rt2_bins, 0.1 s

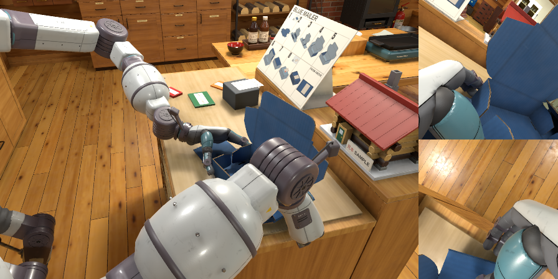R 847 -350 860, 26 74 -62, 21 -67 -72, 44, tips 21 26 153, 30 90 154, 6 90 155. L 788 -99 818, 27 -89 -37, -96 -29 0, 119, tips 21 22 147, 29 -139 149, 6 -139 150. Base. Camera 538 -760 1388, 21 79 -57, 96 -26 -1

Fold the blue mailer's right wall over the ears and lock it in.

0 127 132 127 128 128 128 161 128 128 128 128 128 128 128 128 128 128 128 128 128 128 128 1 129 127 129 128 128 128 128 128 128 128 128 128
